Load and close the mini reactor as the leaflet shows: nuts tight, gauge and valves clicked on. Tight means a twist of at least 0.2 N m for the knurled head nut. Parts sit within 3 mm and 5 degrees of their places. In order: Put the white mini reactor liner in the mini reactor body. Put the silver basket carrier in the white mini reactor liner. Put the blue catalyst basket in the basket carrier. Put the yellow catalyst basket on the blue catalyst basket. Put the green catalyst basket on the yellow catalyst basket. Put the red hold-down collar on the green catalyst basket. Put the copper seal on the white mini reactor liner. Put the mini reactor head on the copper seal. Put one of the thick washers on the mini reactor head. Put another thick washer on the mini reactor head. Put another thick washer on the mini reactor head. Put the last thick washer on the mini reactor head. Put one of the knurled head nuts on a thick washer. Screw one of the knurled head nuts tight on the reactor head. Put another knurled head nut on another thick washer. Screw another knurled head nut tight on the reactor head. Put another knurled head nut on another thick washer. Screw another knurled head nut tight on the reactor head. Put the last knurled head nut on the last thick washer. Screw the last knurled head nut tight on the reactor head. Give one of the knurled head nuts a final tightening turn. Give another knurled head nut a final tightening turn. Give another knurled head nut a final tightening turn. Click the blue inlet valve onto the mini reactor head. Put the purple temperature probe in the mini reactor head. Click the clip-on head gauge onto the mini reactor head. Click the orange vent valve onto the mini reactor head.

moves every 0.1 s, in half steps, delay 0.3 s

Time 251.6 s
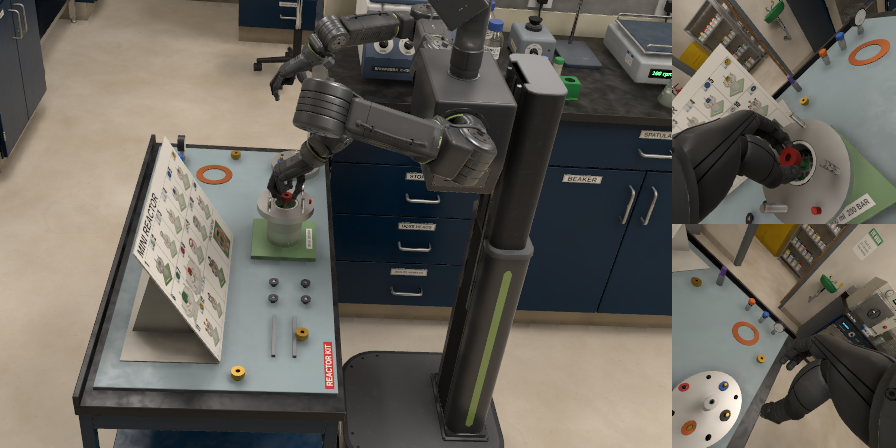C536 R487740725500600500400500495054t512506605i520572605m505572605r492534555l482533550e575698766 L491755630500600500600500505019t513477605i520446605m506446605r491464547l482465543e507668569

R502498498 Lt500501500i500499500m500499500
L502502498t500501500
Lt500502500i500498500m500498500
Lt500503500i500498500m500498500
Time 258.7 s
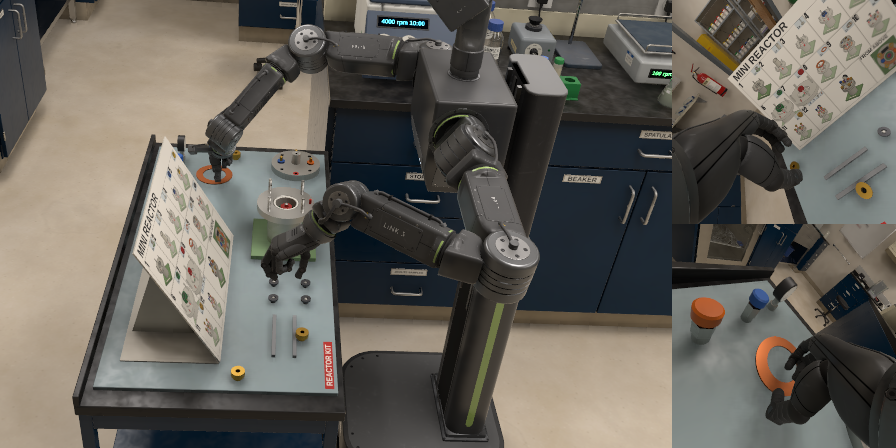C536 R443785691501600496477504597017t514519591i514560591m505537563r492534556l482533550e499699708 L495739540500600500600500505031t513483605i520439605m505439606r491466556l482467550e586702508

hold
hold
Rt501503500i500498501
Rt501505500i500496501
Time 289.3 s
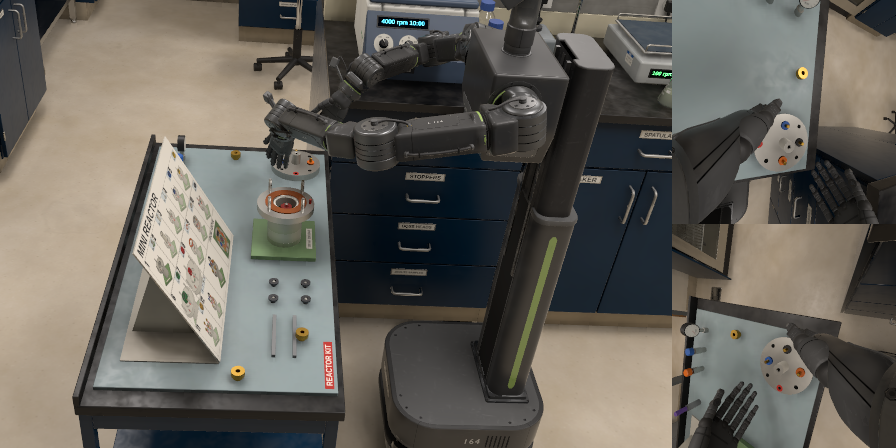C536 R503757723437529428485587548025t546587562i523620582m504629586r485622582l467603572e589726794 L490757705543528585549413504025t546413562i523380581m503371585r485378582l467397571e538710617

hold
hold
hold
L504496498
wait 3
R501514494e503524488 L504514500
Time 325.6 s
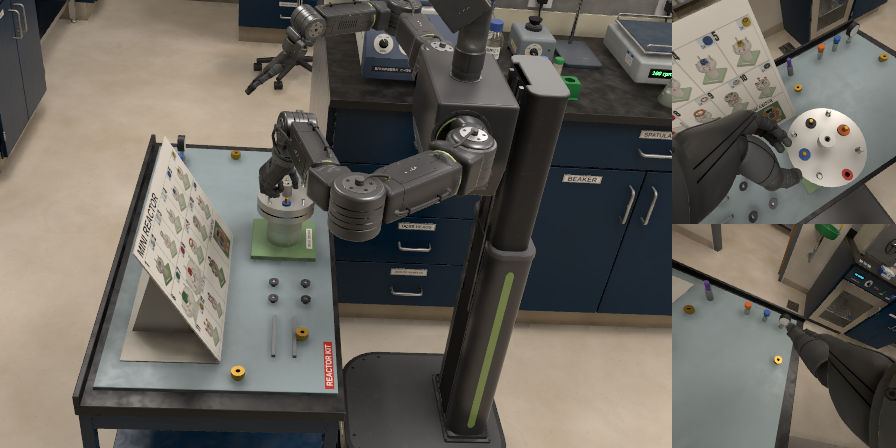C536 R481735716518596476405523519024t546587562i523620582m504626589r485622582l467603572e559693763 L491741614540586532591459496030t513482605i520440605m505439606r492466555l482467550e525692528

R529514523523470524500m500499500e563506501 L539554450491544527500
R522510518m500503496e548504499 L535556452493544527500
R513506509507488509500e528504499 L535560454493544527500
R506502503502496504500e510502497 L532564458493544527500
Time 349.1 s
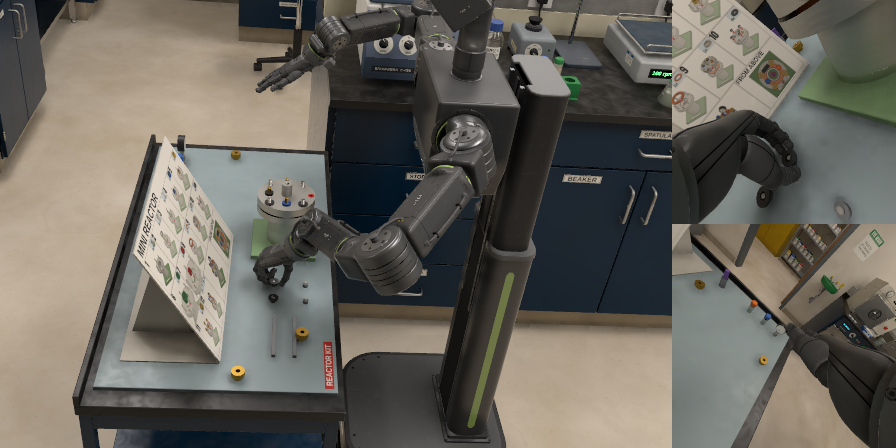C536 R488739723500600500400500495024t546587562i523620582m504626589r485622582l467603572e575695765 L488785590500600500596500470021t513478604i520445606m506444605r492466555l482467550e539712519

Rm500503496 Lt500495499i499504499m500502499
Lt501486496i498507497m499505497r500500498l500500498
Lt502479493i498510496m499508496
Rm500503496 Lt502479492i498510496m499509496r500500497l500500498
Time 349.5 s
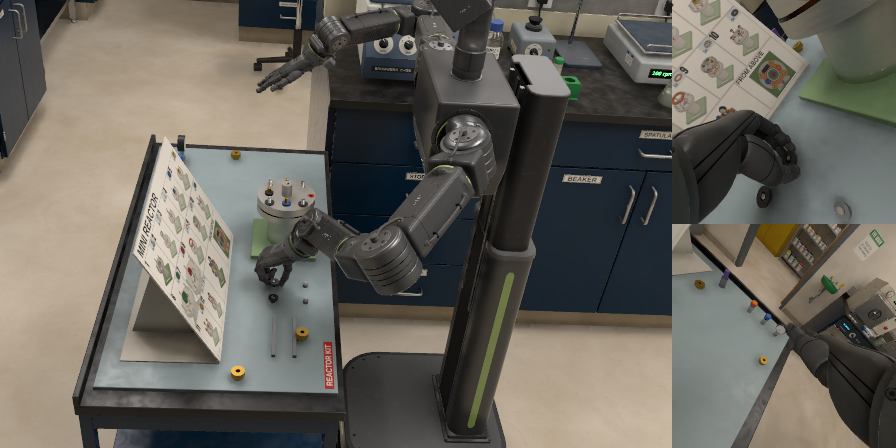C536 R487739723500600500400500495023t546587562i523620582m504625591r485622582l467603572e575695765 L488785590500600500596500470017t513478605i521449606m506447606r492466555l482467550e539712519

Lt502479493i498511496m500509496l500500498
Lt502481493m500510496r500500498
Lr500500498l501499498
Lr500500498
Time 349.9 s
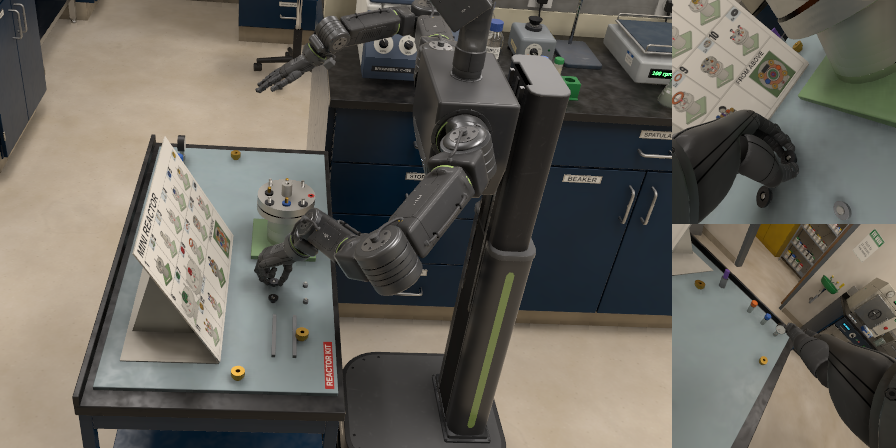C536 R488739723500600500400500495023t546587562i523620582m504626589r485622582l467603572e575695765 L488785590500600500596500470013t512474604i520450605m504448605r492466553l482467548e539712519

hold
Lr500500498l500500498
hold
hold
L502484500r499499499l500499499
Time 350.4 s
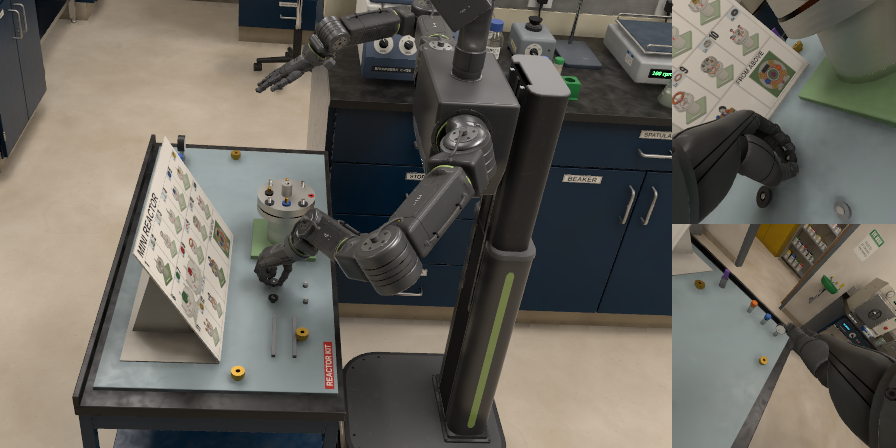C536 R488739723500600500400500495024t546587562i523620582m504626589r485622582l467603572e575695765 L488785590500600500596500470013t512474604i520450605m504448605r492466550l483466545e539712519

L500468504
Rm500499500 L500444514
Rm500503496 L499424526e481468506
L497404543i497512496r500499499e467460514
L494388555498500500500e454454523
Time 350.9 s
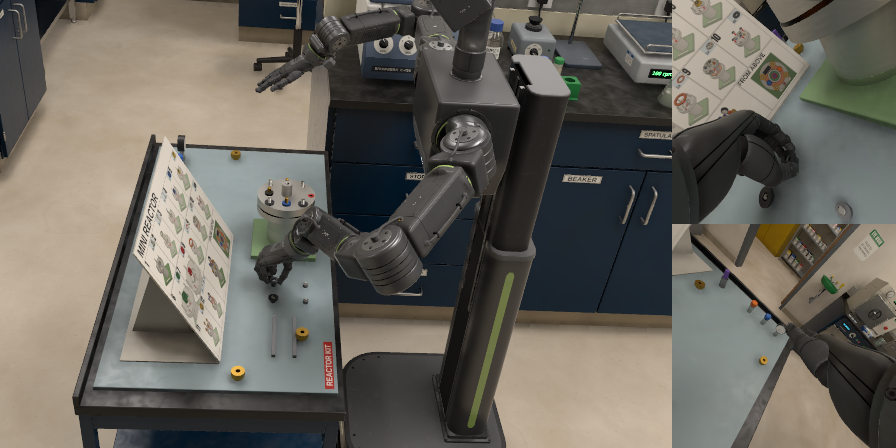C536 R487739723500600500400500495024t546587562i523620582m504626589r485622582l467603572e575695765 L488783590500600500596500470013t512474604i520450605m504448605r492466548l482465543e540711519

Rm500503496 L493380565e445452532
L494380571e440452541
Rm500499500 L493384579500500500500e433452554
Rm500503497 L491388587e427438564
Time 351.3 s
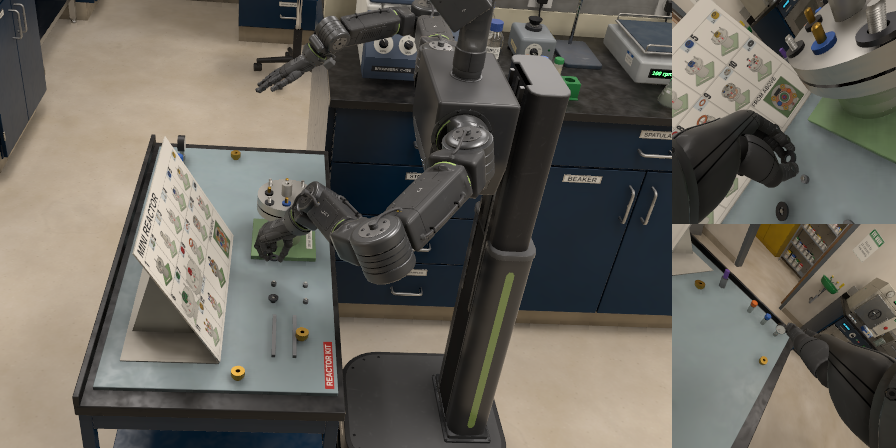C536 R488739723500600500400500495024t546587562i523620582m504626589r485622582l467603572e575695765 L487770596500600500596500471013t512474604i520450606m504448605r491465547l482465543e536706520

L490400596e424414579
Re498504500 L489412604e426392595
Rm500500499 L489438606e433392608
Rm500500499 L489464604e444410611
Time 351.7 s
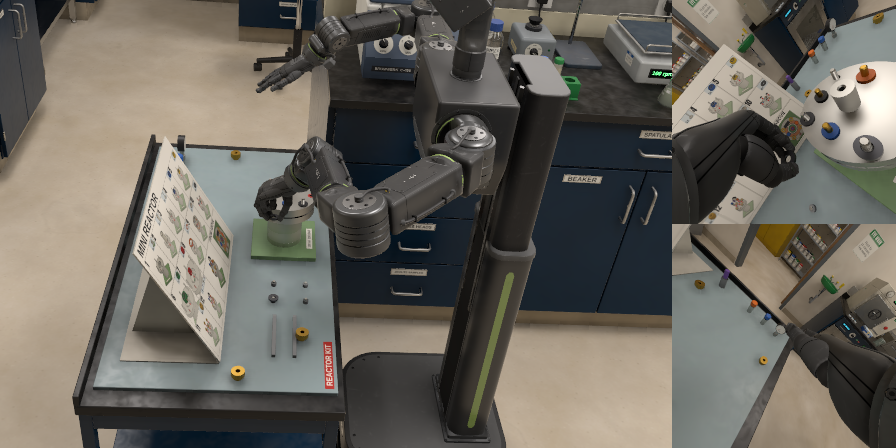C536 R488739723500600500400500495023t546587562i523620582m504625590r485622582l467603572e575695765 L485751608500600500596500471013t512474604i520450606m504448605r492465547l482465543e525698528

Rm500500499 L490500596e451448604
Rm500503496 L491528585
Rm500503496 L493546567
L495550549
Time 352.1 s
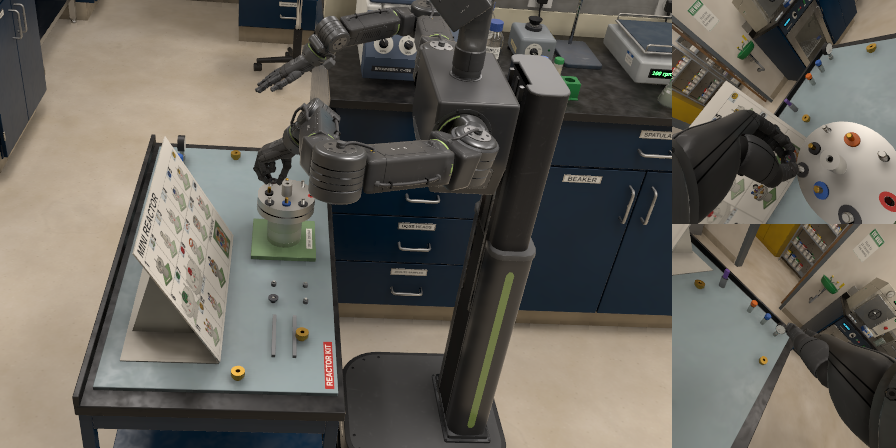C536 R487740723500600500400500495024t546587562i523620582m504626589r485622582l467603572e575695765 L483740625500600500596500471013t512474604i520450606m504448605r492465547l482465543e514682544

L499536528
L500520514
L502506504
hold
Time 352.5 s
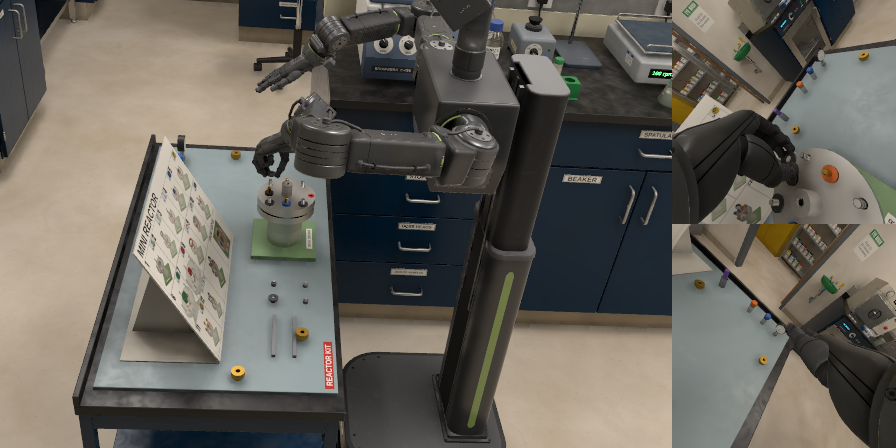C536 R487739723500600500400500495024t546587562i523620582m504626589r485622582l467603572e575695765 L482745638500600499596500471013t512474604i520450606m504448605r492465547l482465543e508681557

hold
hold
hold
Rm500499500
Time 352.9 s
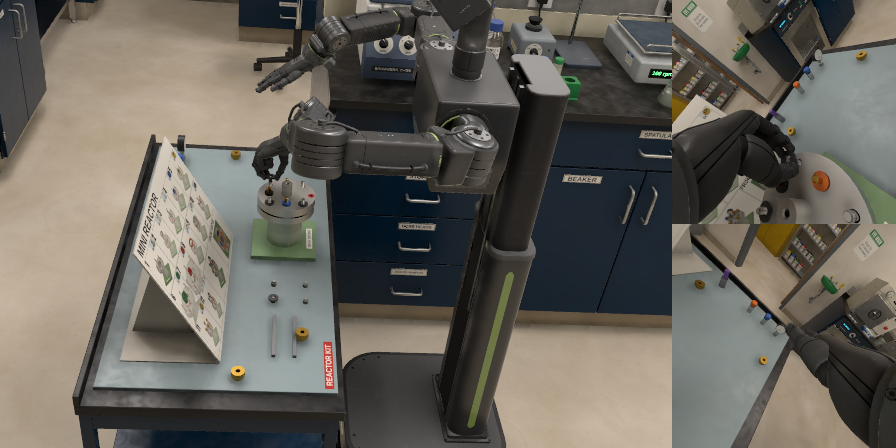C536 R488739723500600500400500495024t546587562i523620582m504626589r485622582l467603572e575695765 L481748640500600500596500471013t512474604i520450606m504448605r492465547l482465543e507683559

Rm500503496 L502498496
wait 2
Rm500503496
hold
Rm500499500 Lt501481493r500499499
Rm500503497
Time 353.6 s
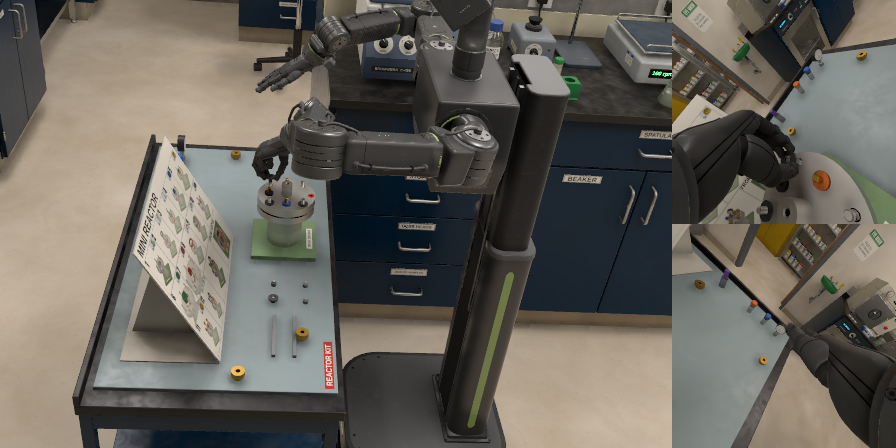C536 R488739723500600500400500495024t546587562i523620582m504626589r485622582l467603572e575695765 L481748639500600500596500471013t512474604i520450606m504448605r492465547l482465543e507683559

hold
L502498502
Rm500500499 L502502502
Rm500500499 L502510502
Rm500500499 L502516500
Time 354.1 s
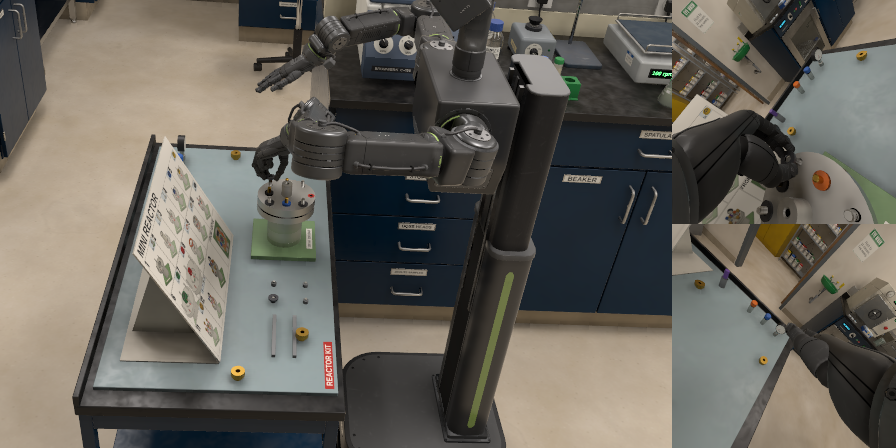C536 R487739723500600500400500495024t546587562i523620582m504627588r485622582l467603572e575695765 L481748639500600500596500471013t511474604i519450606m504448605r492464547l482465543e507683559

Rm500503496 L502522498
Rm500503496 L502518498t501490497i499506498m500505498
L502512498t501500500i500501500m500501500
Lt500501500i500499500m500499500
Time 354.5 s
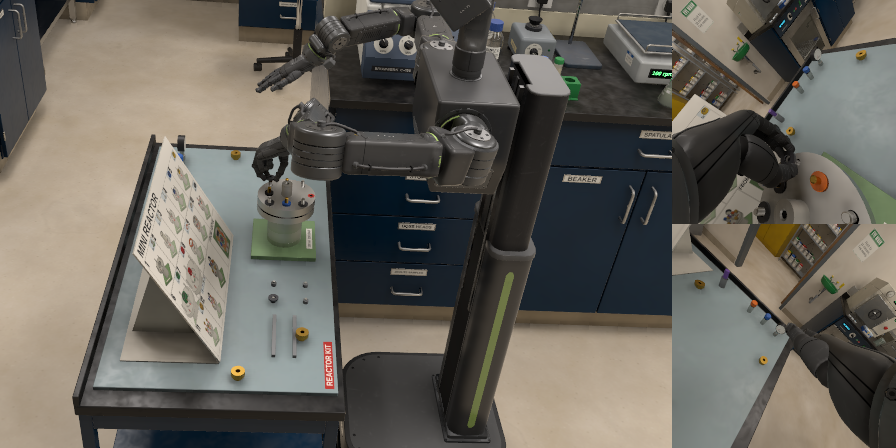C536 R488739723500600500400500495023t546587562i523620582m504626590r485622582l467603572e575695765 L481749640500600500596500471013t511474604i519450606m504448605r492464547l482465543e507684559

Lt500501500i500498500m500498500
Lt500501500i500498500m500498500
Lt500502500i500497500m500497500
Lt500505500i500492500m500495500r500501503l500500502
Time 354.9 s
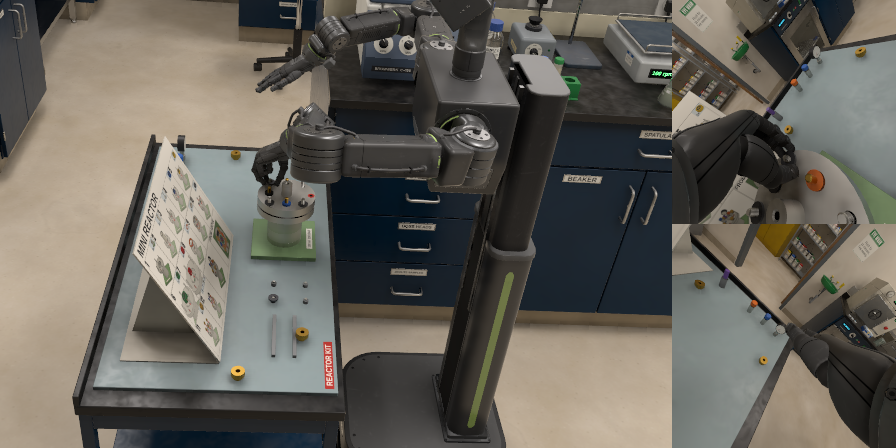C536 R487739723500600500400500495024t546587562i523620582m504626589r485622582l467603572e575695765 L481752640500600500596500471016t511477604i520449606m504447606r492464547l482465543e506686559

Lt501504500i500493499l500501503
Lt501502500i500496499m501498499r500502506l500502505
Rm500499500 Lt501500500r500500503
Rm500503496 Lm501500500r500500503l500500502
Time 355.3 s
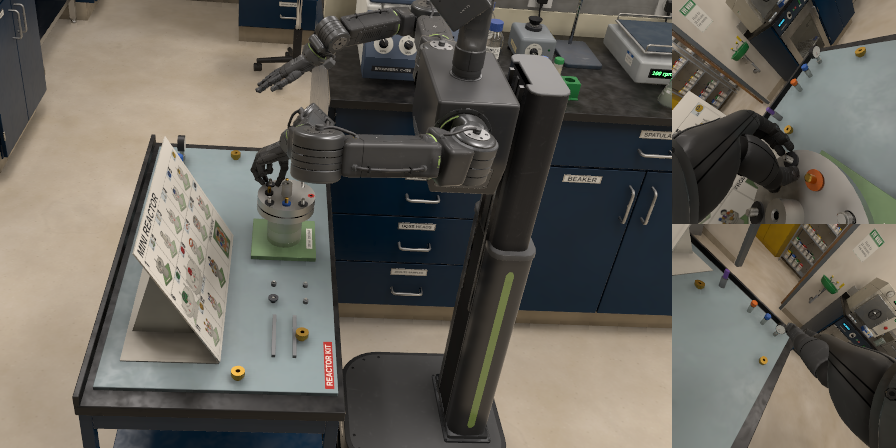C536 R488739723500600500400500495024t546587562i523620582m504626589r485622582l467603572e575695765 L481752640500600500596500471023t511479604i520445606m504443606r492464547l482465543e506686559

Lr500500502l500500501
Ll500500501
Rm500503496 Lr500500502
Lr500500501l501500501
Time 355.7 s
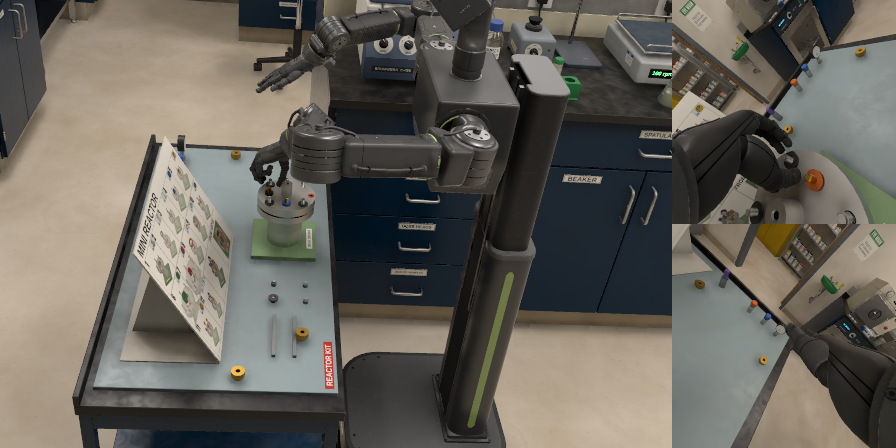C536 R488739723500600500400500495023t546587562i523620582m504625590r485622582l467603572e575695765 L481752640500600500596500471028t512481604i520441605m505441605r492465553l482467548e506686559

Rm500499500
Rm500503497 Lr500501501
hold
L502494498
Rm500500499 L504474498e504476498
Rm500500499 L503448494
Rm500500499 L504428483
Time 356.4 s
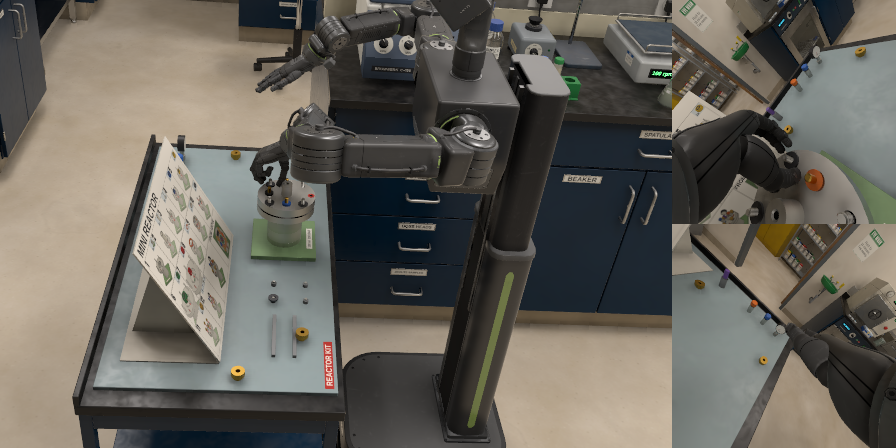C536 R488739723500600500400500495024t546587562i523620582m504627588r485622582l467603572e575695765 L481752640500600500596500471028t512481604i520441605m505441605r492466556l482467550e506686559

Rm500503496 L507424469t501501500i500499500m500499500
Rm500503496 L510440445
L512464422t500501500
L515498398e548500404
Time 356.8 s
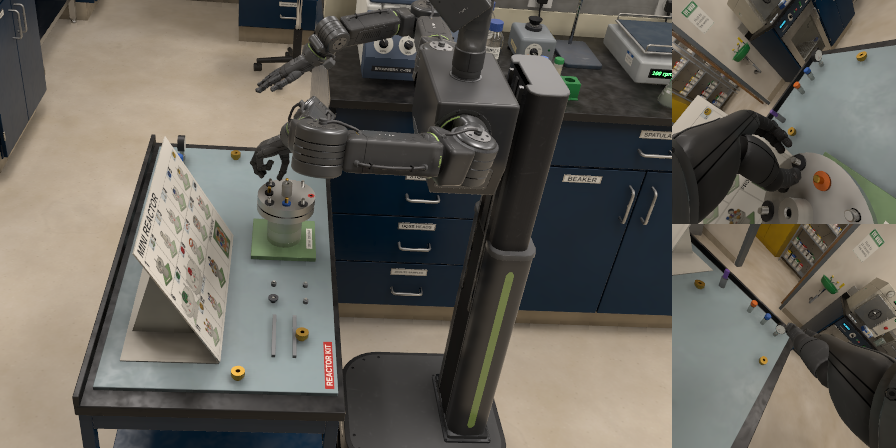C536 R487739723500600500400500495023t546587562i523620582m504626590r485622582l467603572e575695765 L481746639500600500596500471028t512481604i520441605m505441605r492467556l482467550e507681558

L517528379e559516393
L518552371
L520566369
L520578371
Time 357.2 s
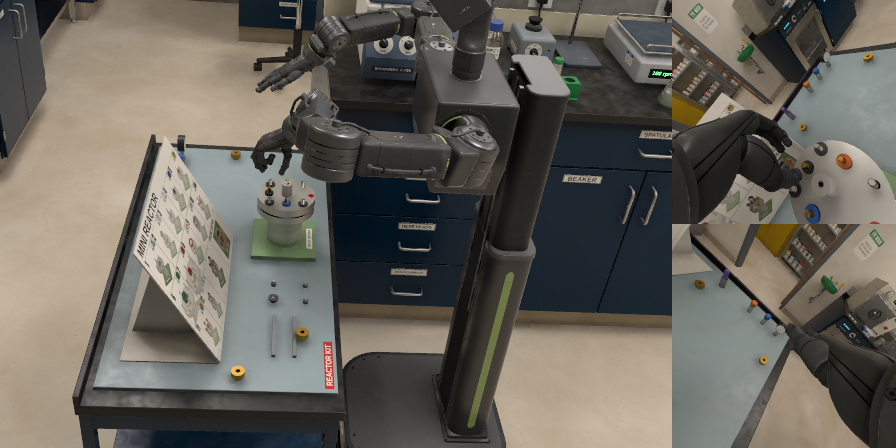C536 R488739723500600500400500495024t546587562i523620582m504626589r485622582l467603572e575695765 L483739629500600500596500471029t513482604i520440605m506440605r492467556l482467550e513678547

L519584375
L519590379e590548418
L517594381
Rm500499500 L518598387
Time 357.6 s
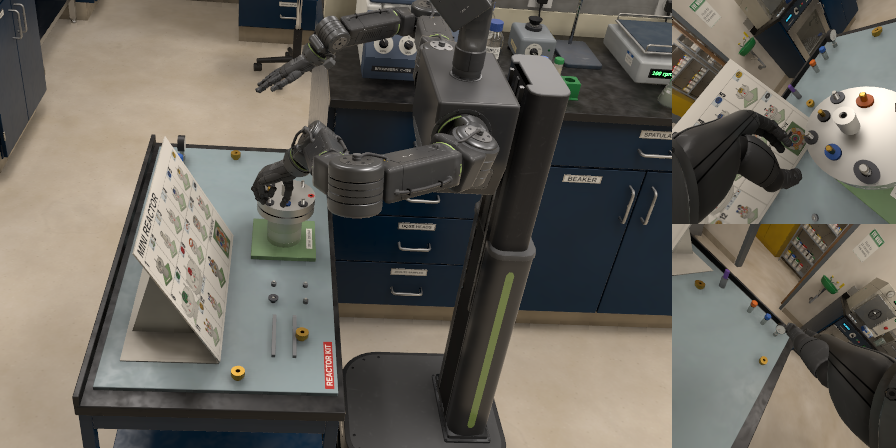C536 R488739723500600500400500495024t546587562i523620582m504626589r485622582l467603572e575695765 L485748608500600500596500471029t512482604i520440605m506440605r492467556l482467550e525684529

Rm500503496 L517598396
L515588414
L511574436
Rm500503496 L508548461
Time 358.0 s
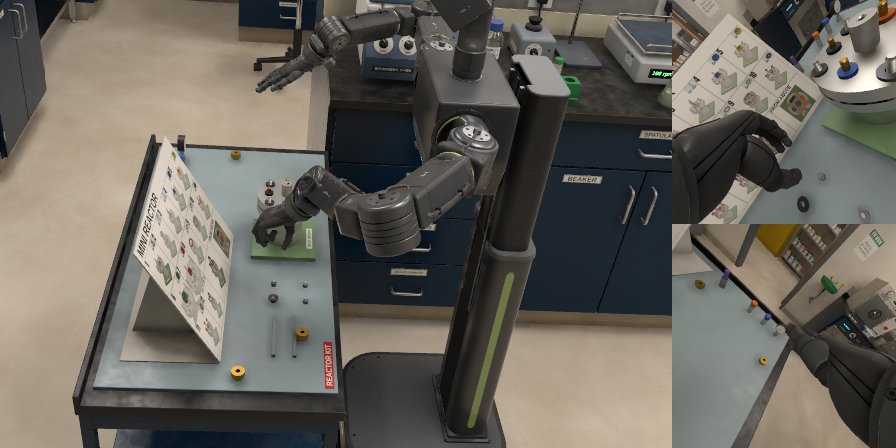C536 R488739723500600500400500495023t546587562i523620582m504625590r485622582l467603572e575695765 L487763589500600500596500471029t512482604i520440605m506440605r492467556l482467550e539693517

Rm500499500
Rm500502497
Rm500503496
hold
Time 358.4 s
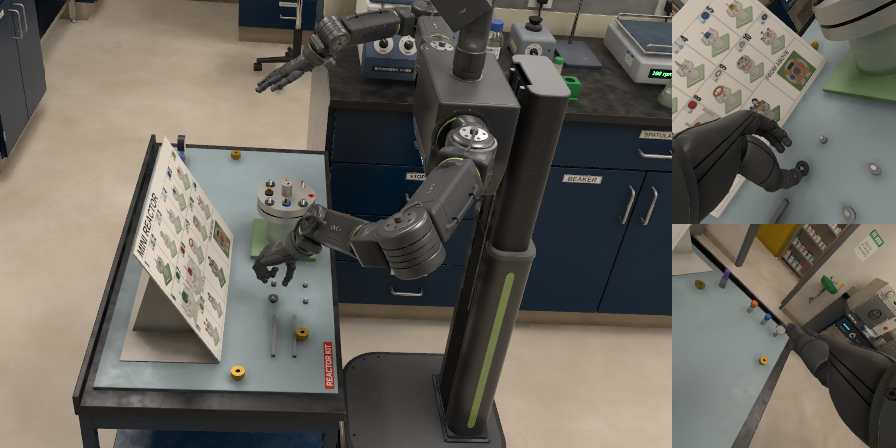C536 R488739723500600500400500495024t546587562i523620582m504626589r485622582l467603572e575695765 L489776578500600500596500471029t512482604i520440605m506440605r492467556l482467550e547698513

hold
Rm500503496
hold
L500498502
hold
L500498502
hold
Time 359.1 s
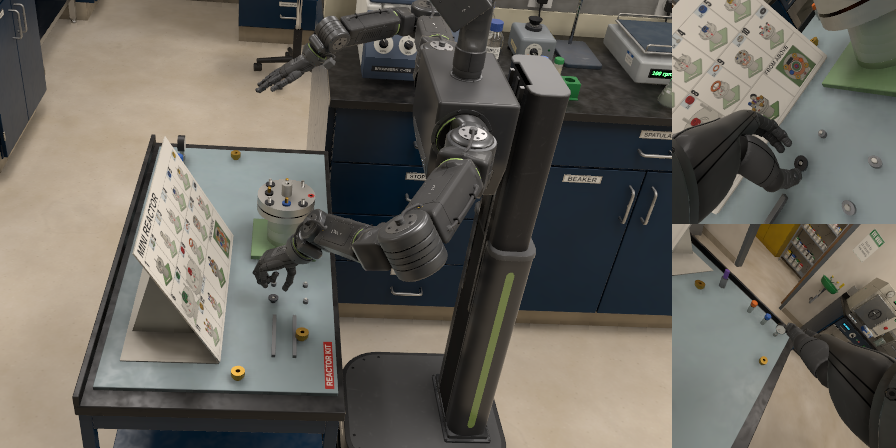C536 R488739723500600500400500495023t546587562i523620582m504626589r485622582l467603572e575695765 L489777577500600500596500471029t512482604i520440605m506440605r492467556l482467550e548698513

hold
L498510498
L498522496
L498534496
L500540498e485512508
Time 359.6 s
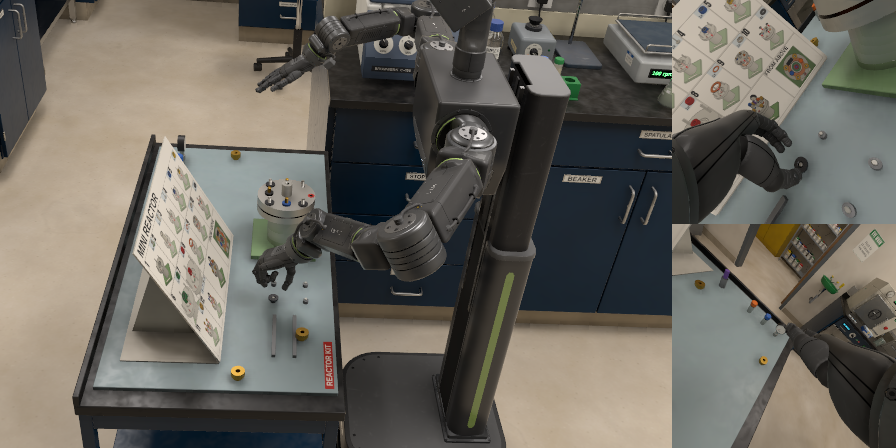C536 R488739723500600500400500495024t546587562i523620582m504626589r485622582l467603572e575695765 L489777577500600500596500471029t512482604i520440605m506440605r492467556l482467550e547698513

Rm500499500 L500536498
Rm500503496 L502530498
L502518500
hold
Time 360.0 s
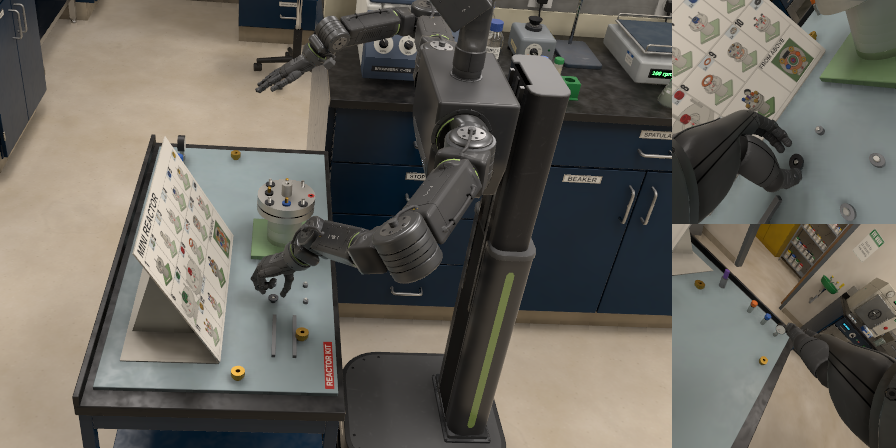C536 R487739723500600500400500495023t546587562i523620582m504626589r485622582l467603572e575695765 L488782577500600500596500471029t512482604i520440605m506440605r492467556l482467550e546700514

Rm500503496
Lt500498500i500502500m500503500
Rm500499500 Lt500495500i500504500m500505500
Rm500503497 Li500504500m500505500
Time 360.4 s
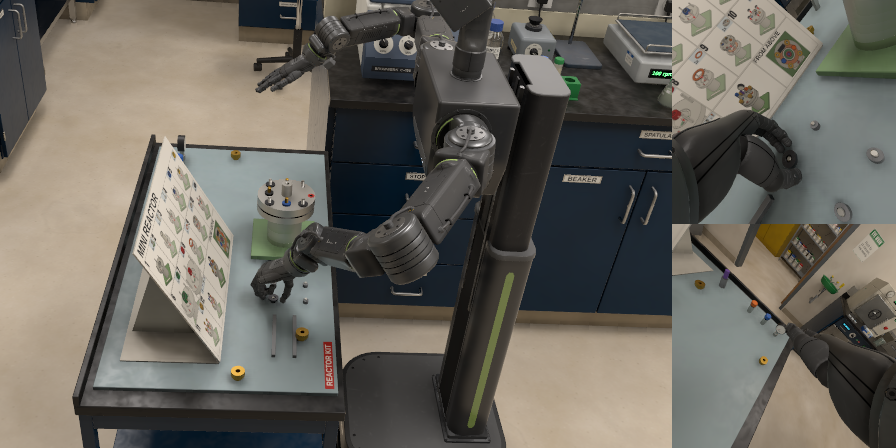C536 R488739723500600500400500495024t546587562i523620582m504626589r485622582l467603572e575695765 L488785577500600500596500471029t512482604i520440605m506440605r492467556l482467550e544702514

Lt500496500i500504500m500505500
Lt500496500i500504500m500505500
Rm500500499 Li500504500m500505500
Rm500500499 Lt500501500i500504500m500500499
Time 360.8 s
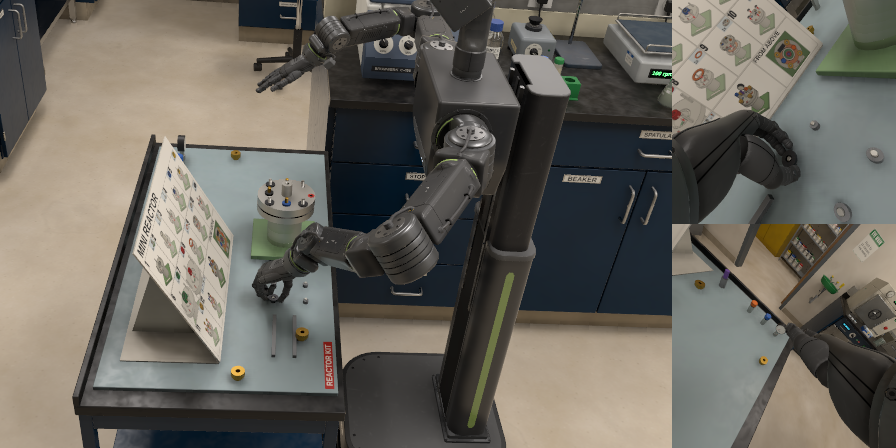C536 R488739723500600500400500495024t546587562i523620582m504626589r485622582l467603572e575695765 L488785577500600500596500471021t513477604i520444605m505445605r492467556l482467550e544702514

Rm500500499 Lt500499500i500501500m500502499
Rm500503496 Lt501490498i499502499m500505498r500500499
Rm500503496 Lt502483495i499505498m499508497r500500497l500500498
Lt501486496m499506498
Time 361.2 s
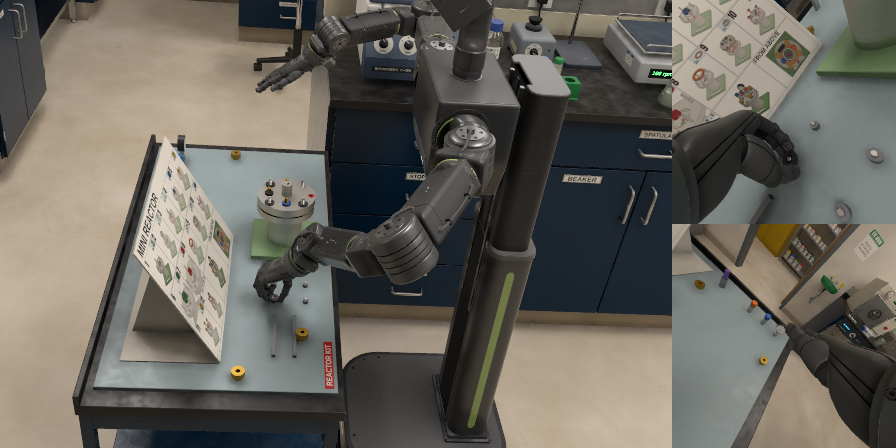C536 R488739723500600500400500495023t546587562i523620582m504626589r485622582l467603572e575695765 L488785577500600500596500471018t513478605i520448605m506447605r492467556l482467550e544702514

Lt501486496i499507498m499507497r500500497l500500498
Lm500508497l501500498
Lr500500498
Lr500500498l500500498
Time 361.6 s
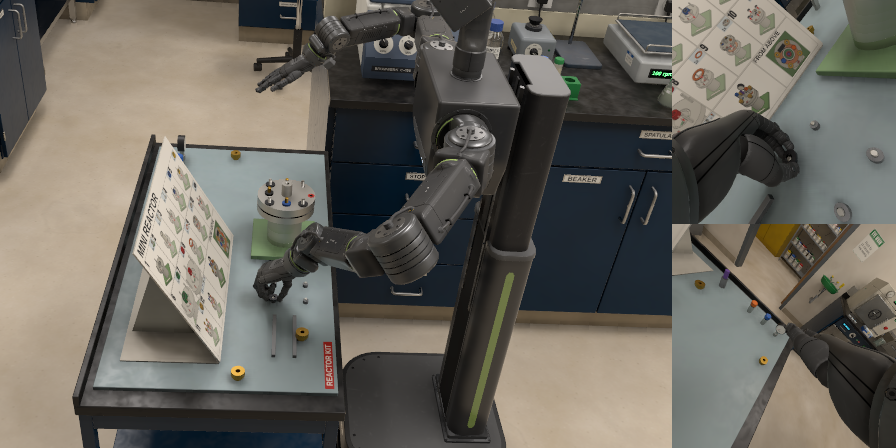C536 R488739723500600500400500495024t546587562i523620582m504626589r485622582l467603572e575695765 L488785577500600500596500471014t513474604i520447605m505448605r492467553l482467548e544702514

hold
Lt500487496m500507497r500500498l500500498
hold
Rm500499500
Rm500503496 L502492500r500499499l500499499
L502478502
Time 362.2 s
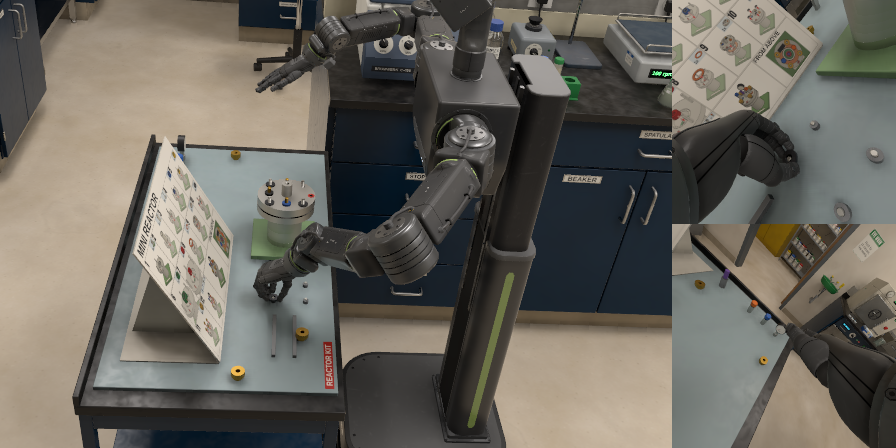C536 R488739723500600500400500495024t546587562i523620582m504626589r485622582l467603572e575695765 L488785577500600500596500471014t513474604i520447605m505449605r492467550l482467545e544702514

L503458510500506500500
Rm500503496 L505440524500514500500r499499499l500499499
L508420539500524500500
Rm500499500 L512404557500532500500e498464498
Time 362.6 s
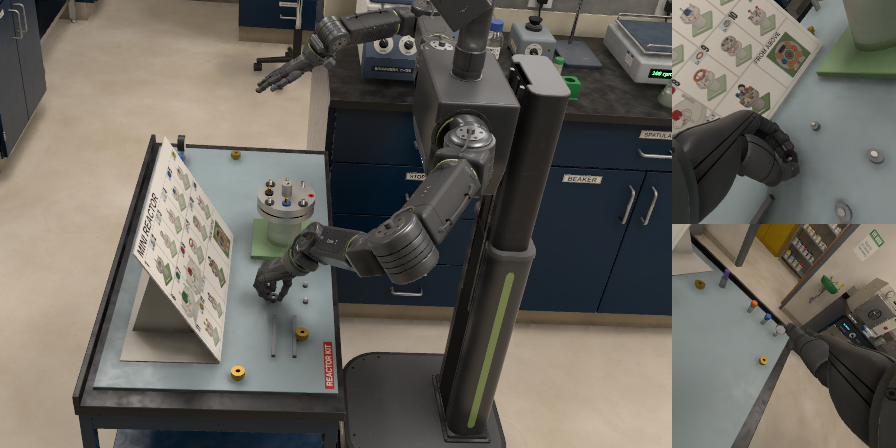C536 R487739723500600500400500495023t546587562i523620582m504626590r485622582l467603572e575695765 L488784577500600500596500471014t513474604i520447605m505449605r492466549l482466544e545701514

Rm500503497e496500500 L514394569500536500500e489458505
L517390579500540500500t500485495i499507498m500508497r500499499e477450513
L517392587502540500500t500483494i499508497m500509496
Rm500500499 L520396590502540500500t500481493i498509497m500510496
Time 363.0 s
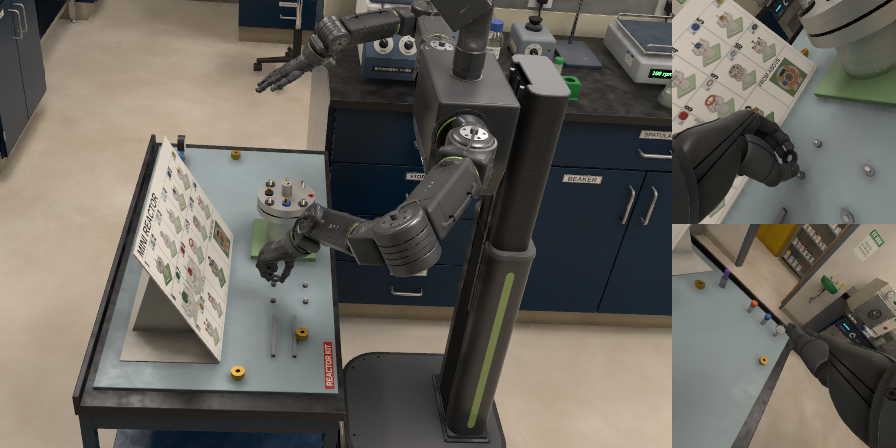C536 R488739723500600500400500495023t546587562i523620582m504625590r485622582l467603572e575695765 L489773582500600500592500461014t513474604i520447605m505449605r491465548l482465543e545696514

Rm500500499 L521404596500540500500i498509497m500510495r500499500
Rm500500499 L521410602500540500500
Rm500503496 L522420610500540500500t502482493
Rm500503496 L525430616502540500500e430442574
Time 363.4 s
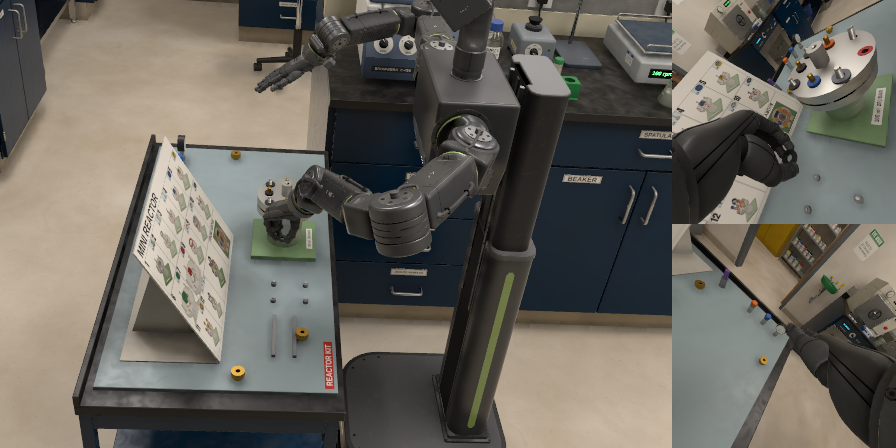C536 R488739723500600500400500495024t546587562i523620582m504628587r485622582l467603572e575695765 L491756595500600500582500442013t512474604i520448605m505448605r491464547l482465543e541688516

L525450618502540500500
L525472618502538500500
L522500610500534500500
L521526604500534500500
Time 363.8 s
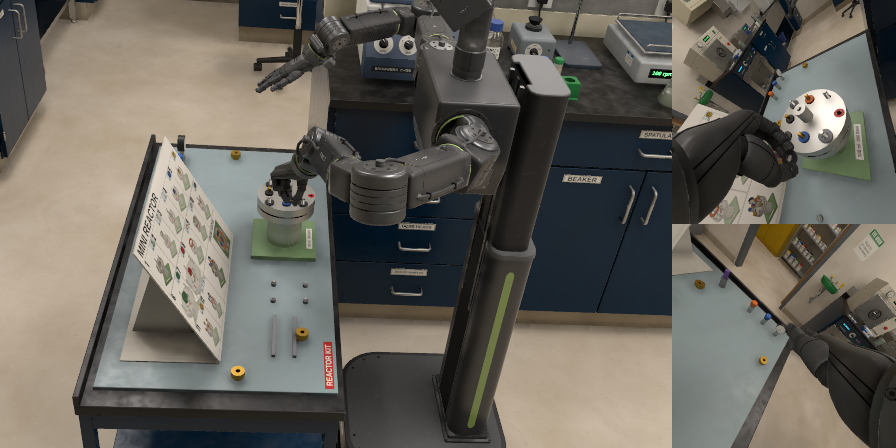C536 R488739723500600500400500495024t546587562i523620582m504626589r485622582l467603572e575695765 L495742612500600500567500426014t512474604i520448605m506449605r491464547l482465543e530679525

L519544586502530500500
L516550569502526500500e453526564
L511542545502518500500
hold
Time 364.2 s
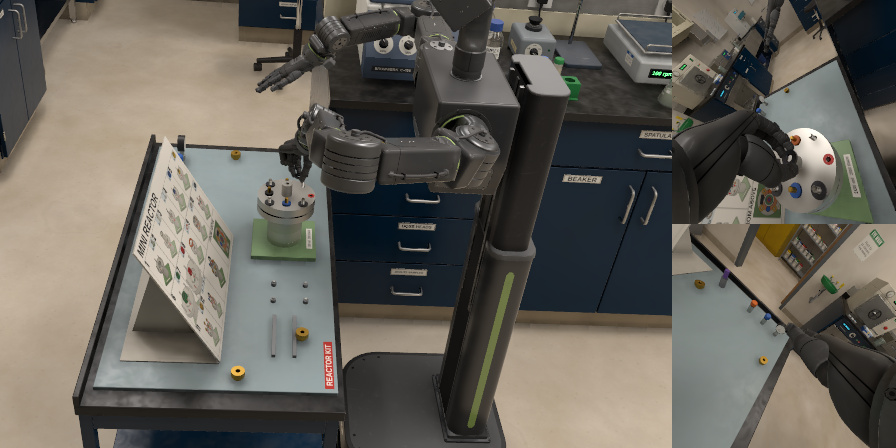C536 R488739723500600500400500495024t546587562i523620582m504626589r485622582l467603572e575695765 L498740631500600499550499414014t512474604i520448605m506449605r491464547l482465543e519676539

L505512508
Rm500499500
Rm500503496
Lt503481494
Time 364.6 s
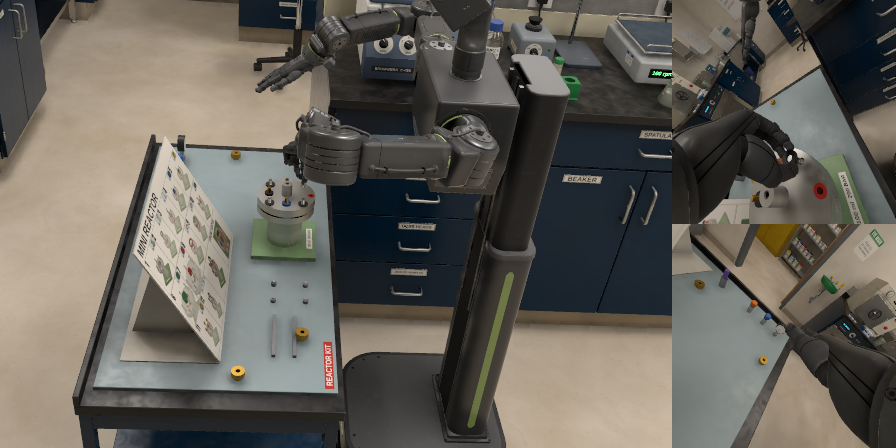C536 R487739723500600500400500495024t546587562i523620582m504626589r485622582l467603572e575695765 L500747640500600500540500408014t512474604i520448605m506449605r491464547l482465543e512679548

hold
Rm500503496
Rm500499500 Lt502484495i499508498m499508497
Rm500502497 L504498496t501487496i499506498m499507497
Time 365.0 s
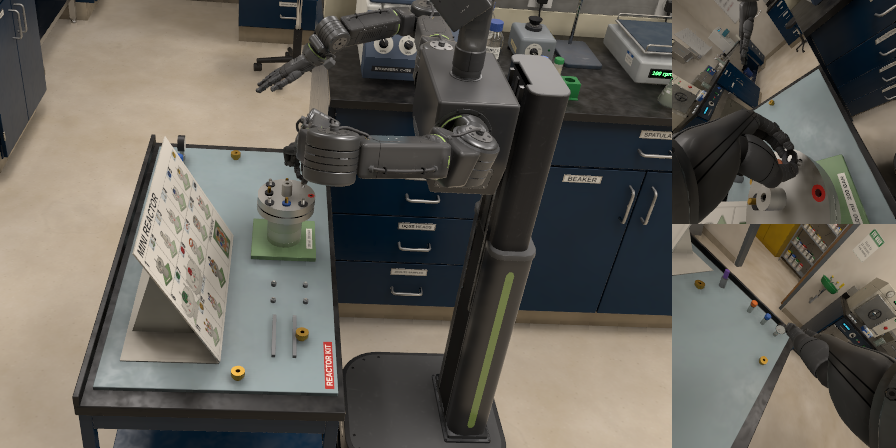C536 R488739723500600500400500495023t546587562i523620582m504626590r485622582l467603572e575695765 L500748640500600500539500408014t512474604i520448605m506449605r491464547l482465543e512679548

Rm500503496
hold
L502500498
Rm500503496
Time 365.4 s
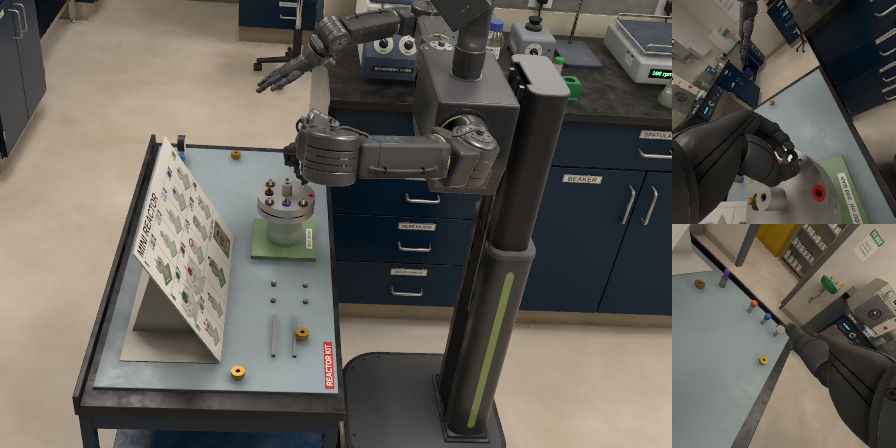C536 R488739723500600500400500495023t546587562i523620582m504624591r485622582l467603572e575695765 L500748640500600500539500408014t513474604i520448605m505449605r491464547l482465543e512680548

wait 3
L500500498
L500506498
L502512498
L502518498
L502520498t500490497i499505499m500505498
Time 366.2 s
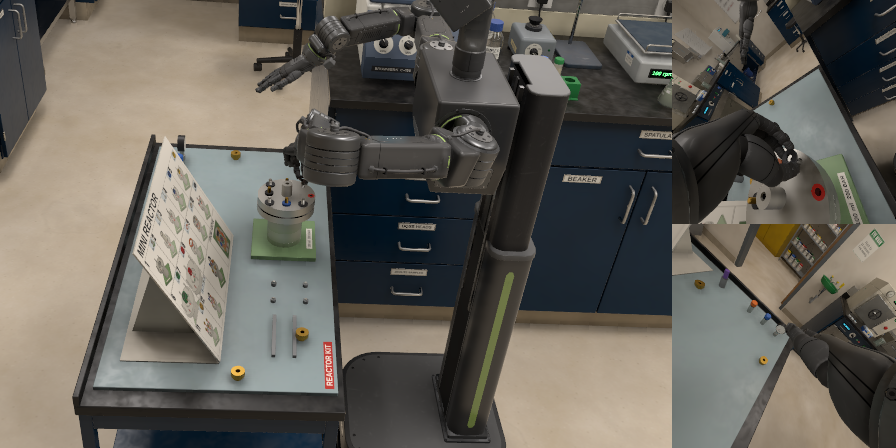C536 R488739723500600500400500495023t546587562i523620582m504626589r485622582l467603572e575695765 L500748640500600500539500408014t513474604i520448605m505449605r491464547l482465543e512680548

L502516498t500497499i500502499m500502499
Lt500501500i500499500m500499500
Rm500499500 Lt500501500m500499500
Rm500503496 Lt500501500i500498500m500498500
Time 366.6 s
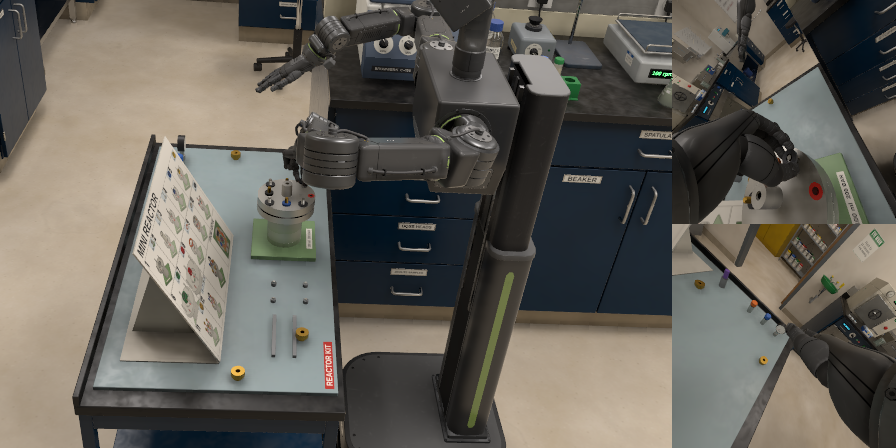C536 R487739723500600500400500495024t546587562i523620582m504626589r485622582l467603572e575695765 L500750640500600500539500408014t513475604i520447605m505449605r491464547l482465543e512681548

Lt500502500i500498500m500498500
Lt500504500i500495500m500494500r500501501l500501501
Rm500503496 Li500496500m500495500r500500503
Lr500501504l500501503
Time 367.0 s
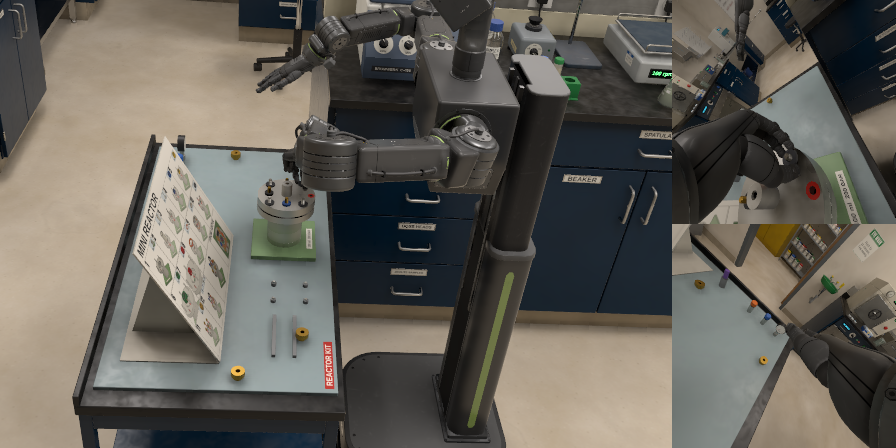C536 R488739723500600500400500495023t546587562i523620582m504625591r485622582l467603572e575695765 L500752640500600500539500408018t513477604i520446605m505447605r491464547l482465543e512682548

Rm500499500
Rm500503497 Lr500502504l501501505
Lr500501504
Lr500501503l500501503
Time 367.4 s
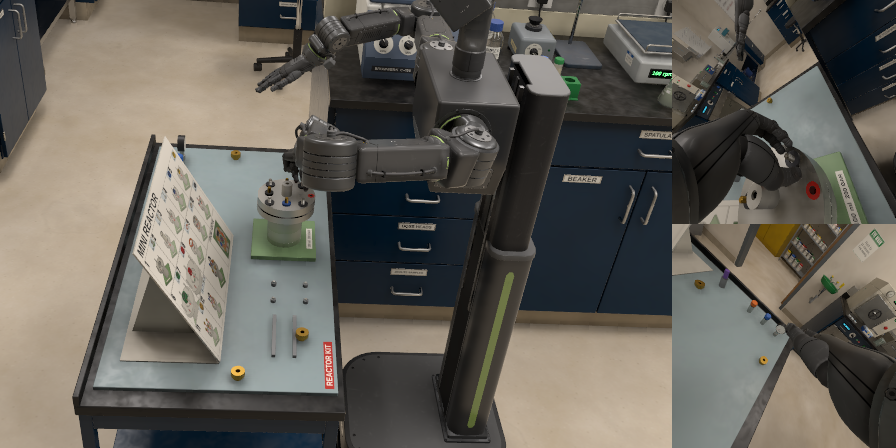C536 R488739723500600500400500495024t546587562i523620582m504626589r485622582l467603572e575695765 L500752640500600500539500408026t513480604i520441605m505441605r492464550l482466544e512682548

Rm500500499 Lr500500502
Rm500500499 Ll500500501
Rm500500499
Rm500503496
